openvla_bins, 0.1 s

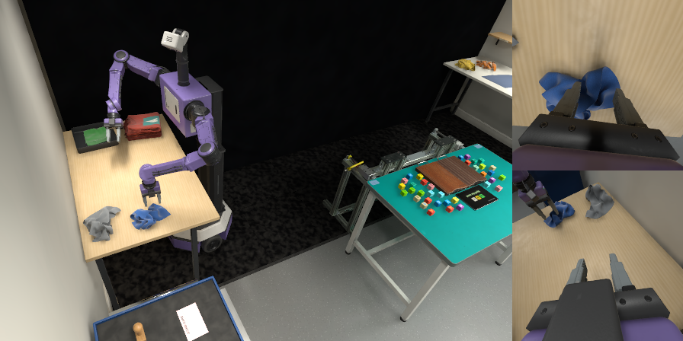R -814 -173 1952, 6 98 -17, -99 4 -15, 44. L -550 167 1817, -8 76 65, 92 -20 35, 60. Base. Camera 2219, 8 -75 -65

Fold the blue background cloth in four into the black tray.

132 130 126 119 125 123 119 127 130 130 128 128 128 162 128 128 128
